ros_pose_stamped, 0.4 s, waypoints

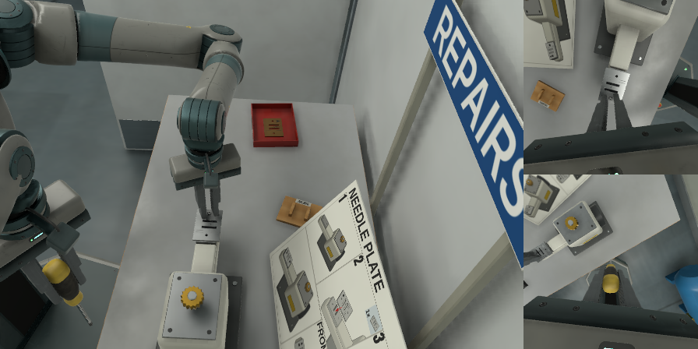R 397 -139 292, 0 0 -100, -42 -91 0, 29. L 498 162 125, 0 0 -100, -80 -60 0, 15. Base. Camera 724 -343 870, -15 64 -75, 96 27 4
right_pose: {position: {x: 0.3966, y: -0.1387, z: 0.2915}, orientation: {x: 0.976, y: -0.218, z: 0.000, w: 0.000}}
right_gripper: {position: 0.0288}
left_pose: {position: {x: 0.4975, y: 0.1617, z: 0.1250}, orientation: {x: 0.895, y: -0.446, z: -0.001, w: 0.002}}
left_gripper: {position: 0.0149}
base: {forward: 0.0000, left: 0.0000, turn_left: 0.000}

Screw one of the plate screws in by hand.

right_pose: {position: {x: 0.3964, y: -0.1382, z: 0.2917}, orientation: {x: 0.976, y: -0.218, z: 0.000, w: 0.001}}
right_gripper: {position: 0.0000}
left_pose: {position: {x: 0.4981, y: 0.1618, z: 0.1257}, orientation: {x: 0.901, y: -0.434, z: -0.001, w: 0.001}}
left_gripper: {position: 0.0089}
base: {forward: 0.0003, left: -0.0001, turn_left: 0.000}
